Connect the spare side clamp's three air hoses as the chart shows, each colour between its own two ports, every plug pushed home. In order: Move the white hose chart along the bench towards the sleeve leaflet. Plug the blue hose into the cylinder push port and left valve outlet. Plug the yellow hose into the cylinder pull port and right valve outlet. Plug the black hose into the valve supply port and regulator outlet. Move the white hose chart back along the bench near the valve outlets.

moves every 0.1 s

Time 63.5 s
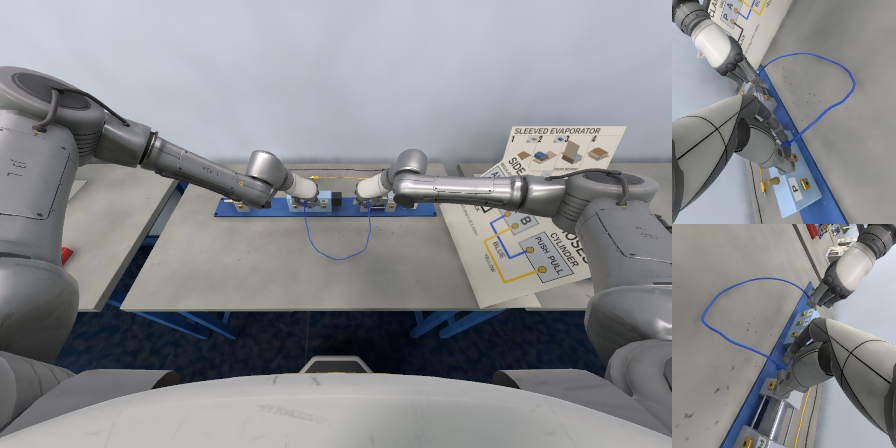C553 R531649382515593535401513506000t518540623i519564624m507548567r489546560e616575314 L475649382486593535401486496000t518460622i520437624m507451566r489453559e399544329 E500553

R501534497500500497500 L501533496500500503500
R502533497499500497500t503516492i503486493 L501532496500500503500t504484493i502514492m500500501r500501501
R501527498500500497500t503516492 L501527498500500502500t504481492i502517491
R500517501t503519490i503483491 L501517501500500501500t505478490i503520488
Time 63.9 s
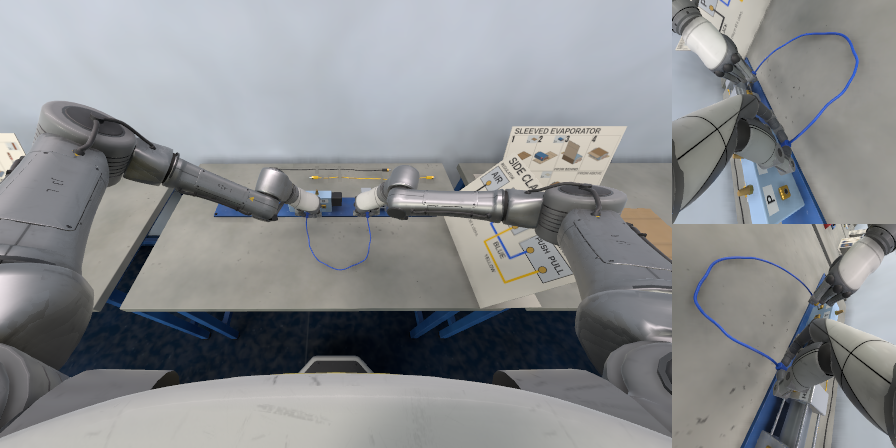C553 R532663381519592534402518505000t518541623i519564624m507548567r489546560e612582314 L476663381482592534402482496000t518460622i520437624m507451567r489454560e402555329 E500553

R500509504500500499500t503518491 L500509504t504483493i502515492r500499499
R500504506t502515493i502488494 L500504506t504486494i503512494
R500502507t502515493 L500502506t504486494
Rt502515493 L500500504t504486494r500500501
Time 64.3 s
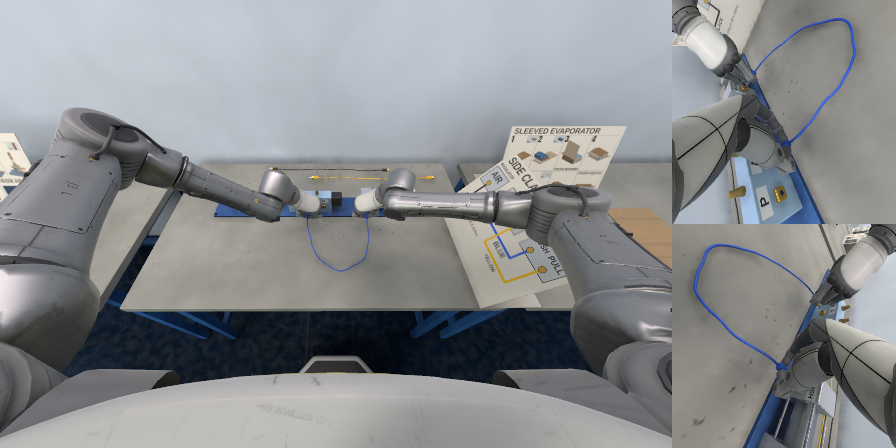C553 R532667384520592533402519505000t518540623i519563623m507548567r489546560e609583315 L476666384481592534402481496000t518460622i520437624m507451567r489453559e405557331 E500553

R500499501t502515493 Lt504486494i501513493
hold
hold
hold
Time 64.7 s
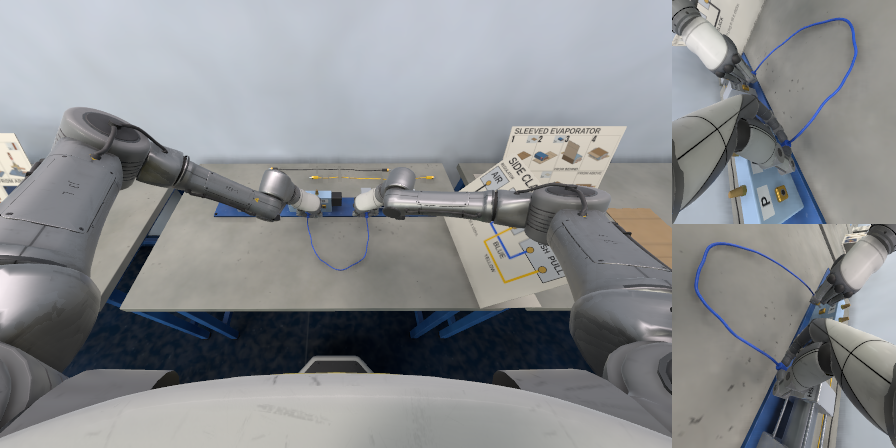C553 R532667385520592533402519505000t518540623i519564623m507548567r489546560e609583316 L476666385481592535402481496000t518460622i520437624m507451567r489453560e405557331 E500553

hold
R501498501 L500499502501500501500
R501498504501500500500 L500499504502500501500
R500498505 L500499504
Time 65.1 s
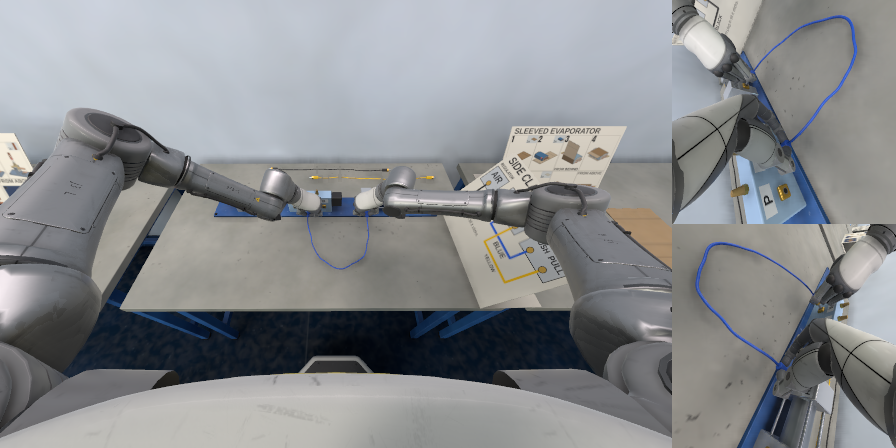C553 R532666386520592534402519506000t518540623i519564624m507548567r489546560e609583316 L476666386480591536402481496000t518460622i520437624m507451567r489453560e406557331 E500553

R500499504 L500499503
R500499503 L501499504
R499499503 L500499504
Rt503516492i503486493 L500499502t504484493i502514493
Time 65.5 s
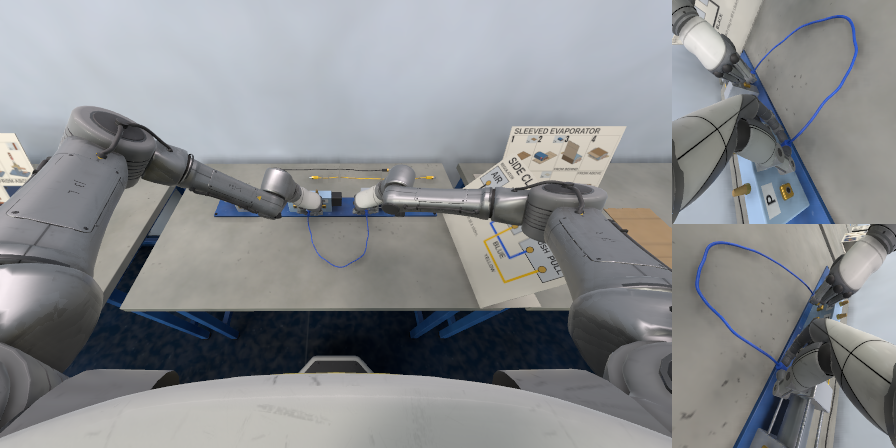C553 R532666388520592534402519506000t518540622i519564623m507548567r489546560e607583317 L476666388481591536402481496000t518460622i520437624m507451567r489453560e407557332 E500553

R500499502t503519490i504483491 Lt505481491i503517490
Rt503522489i504480489m500500501 Lt505478489i503520488
Rt504525487i501478487 Lt505476487i504522486
Rt505528485i498478485 L499499501t506473485i506525484
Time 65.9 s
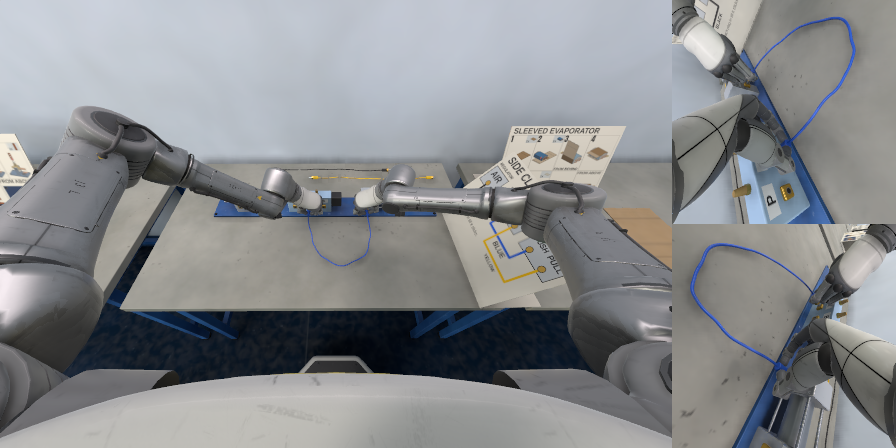C553 R532667388519592534402519506000t518540623i520563623m507548568r489546560e607583317 L476666388480591536402481496000t518460622i519436624m507451567r489453560e407557332 E500553

R498498500t505531482i503474482 Lt506470484i506527482
Rt505531482i505474483
Rt505532482
Rt505532482 Lt506470483
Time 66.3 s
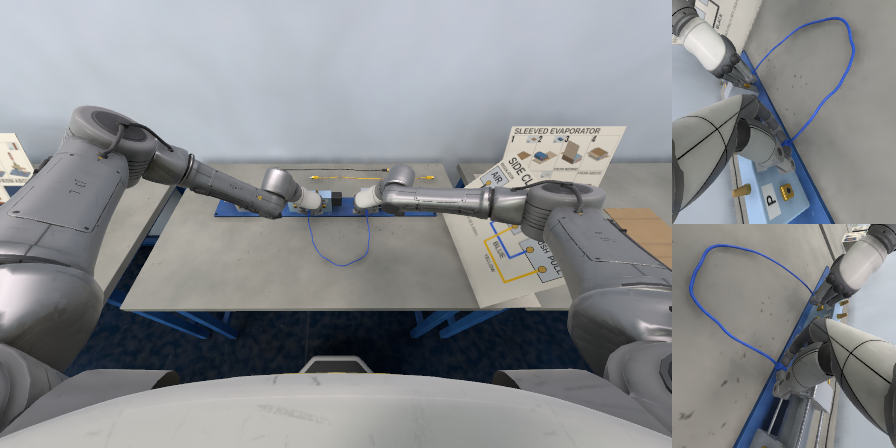C553 R532667388520592534402519505000t518540623i519563623m507548568r489546560e607583317 L476666388481591536402481496000t518459622i519436624m507451567r489453560e408557332 E500553

R499498501501500498500t505532482 L499499501501500501500
R498497501503499496500t505531481 L500500502502501503500
R498497503504499496500t505531481 L500500503503501504500
R499497505504499496500t505532481 L500499505503500505500
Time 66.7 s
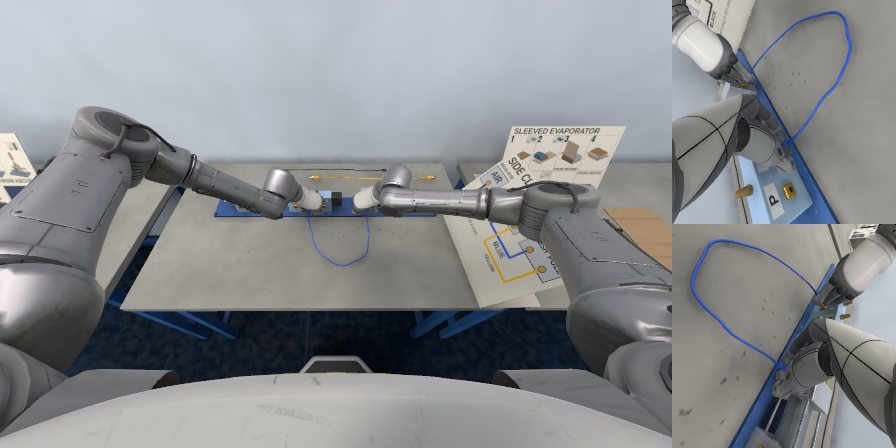C553 R532667389524590537403523505000t518540623i519563623m507548568r489546560e606583318 L476667389477589539403477497000t518459622i519436624m507451567r489453560e409557332 E500553

R499497507504499495500t505532481 L500499505503500505500
R498497508505499495500t505532481 L500499507504501505500
R498496509505499495500t505532481 L500499508504501505500
R499497510504499495500t505531481 L500499509503501505500
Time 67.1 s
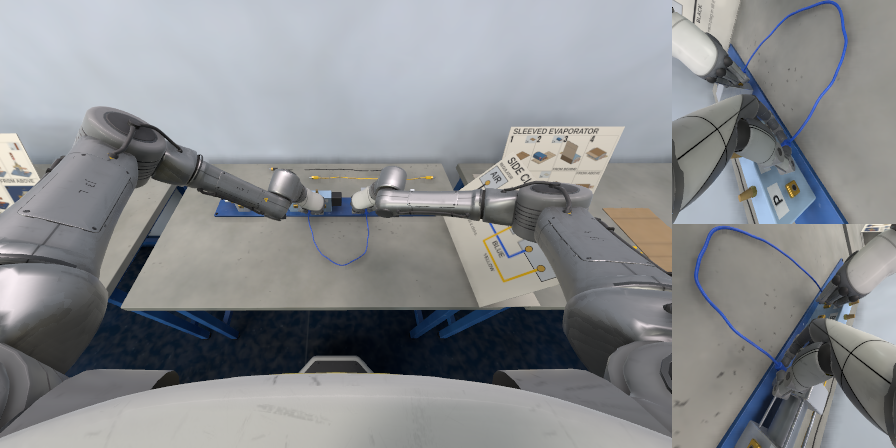C553 R532666391530586542405530505000t518540623i519563623m507548568r489546560e604584320 L476667391471586543405470497000t518459622i519436624m507451567r489453560e411558334 E500553

R499498510503499497500t506531482 L500499510
R499500511t504531483i506473481 L500501510t504471484i506528481
R499499508t504531483 L499499510t504470484
R500496509t504531483 L499496507t504470484
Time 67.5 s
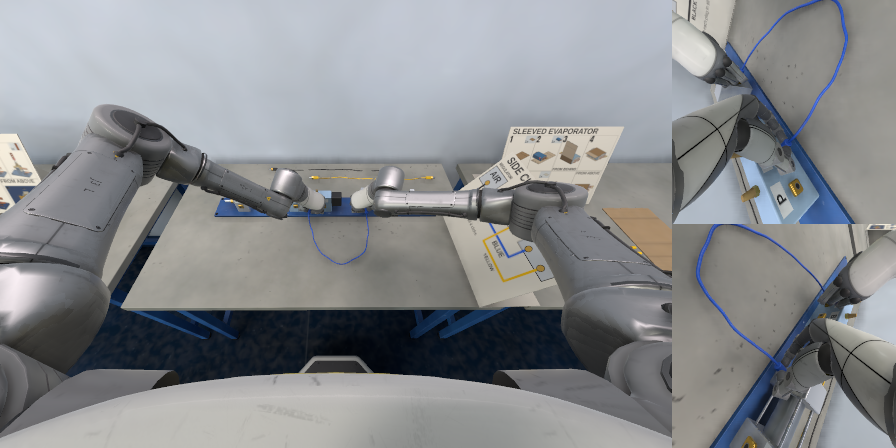C553 R532667393531585543405532505000t518539623i519562623m507548568r489546560e603584321 L476667392470585544405468497000t518460622i519437623m507451567r489453560e413558335 E500553

Rt504531483 L499496508t504470484
R500497509t504531483 L499498508t504470484
Rt504531483 L499499508t504470484
Rt504531483 Lt504470484
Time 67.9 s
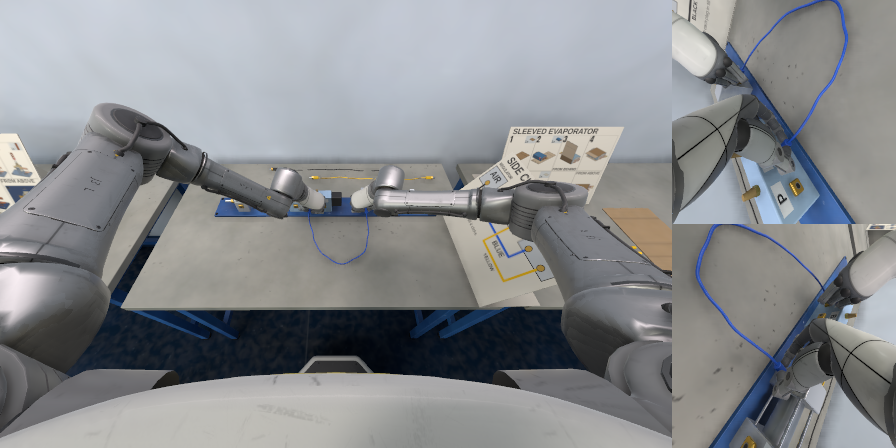C553 R532667393531585543405532505000t518539623i519562623m507548568r489546560e603584321 L476667392470585543405468497000t518460622i519437623m507451567r489453560e414557336 E500553

Rt504531483 Lt504470484
Rt504531483 Lt504470484
Rt504531483 Lt504470484
R499498506t504531483 L499499506t504470484
R499498503t504531483 L499499502t504470484
R500498500t504531483 L499499499t504470484
R500498496t504531483 L499499496t504470484
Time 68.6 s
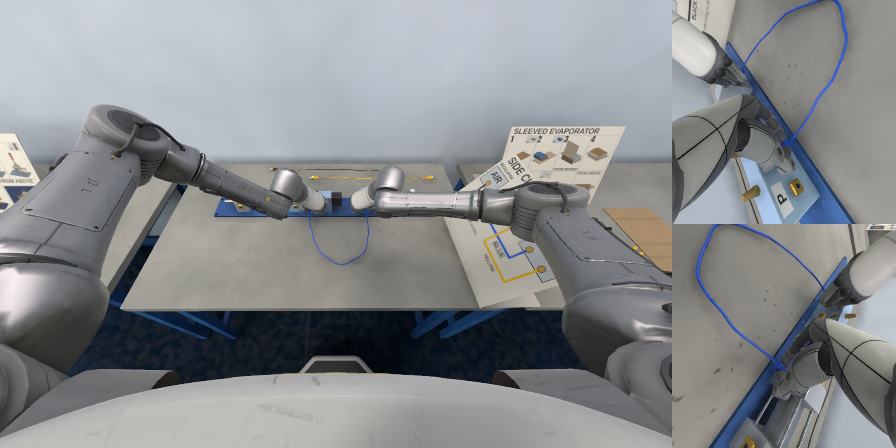C553 R532666391531585543405532505000t518539623i519562623m507548568r489546560e603585319 L476667391470585544405468497000t518460622i519437623m507451567r489453560e412557334 E500553

R500498495t504531483 L499499495t504470484
Rt504531483 Lt504470484
Rt503529485i505476484m500500499 Lt504470483
Rt504530484i506475482 Lt504470484
